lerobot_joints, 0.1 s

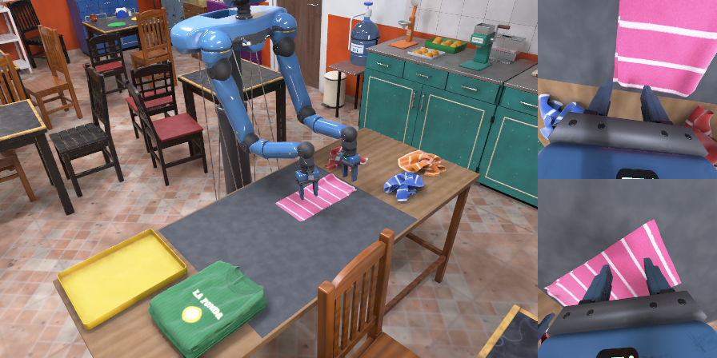R joints -7 19 89 -1 -102 -145, 565 -160 891, 10 -1 -99, -47 -88 -4, 56. L joints -13 27 74 -1 -95 92, 605 104 874, 10 0 -99, -98 18 -10, 50. Torso joints 720. Base. Camera 1495 -1327 1981, -59 58 -56, 72 69 -3
{"right_j1.pos": -6.9, "right_j2.pos": 18.9, "right_j3.pos": 88.8, "right_j4.pos": -1.0, "right_j5.pos": -102.0, "right_j6.pos": -145.1, "right_grip.pos": 60, "left_j1.pos": -12.6, "left_j2.pos": 26.6, "left_j3.pos": 73.8, "left_j4.pos": -1.2, "left_j5.pos": -94.6, "left_j6.pos": 92.3, "left_grip.pos": 54, "t1.pos": 719.6, "forward.pos": 0.0, "left.pos": 0.0, "turn_left.pos": 0.0}

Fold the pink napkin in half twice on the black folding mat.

{"right_j1.pos": -6.8, "right_j2.pos": 18.9, "right_j3.pos": 88.7, "right_j4.pos": -1.0, "right_j5.pos": -101.9, "right_j6.pos": -145.2, "right_grip.pos": 60, "left_j1.pos": -12.6, "left_j2.pos": 26.6, "left_j3.pos": 73.6, "left_j4.pos": -1.2, "left_j5.pos": -94.5, "left_j6.pos": 92.3, "left_grip.pos": 54, "t1.pos": 719.6, "forward.pos": -9.0, "left.pos": -42.4, "turn_left.pos": 4.5}
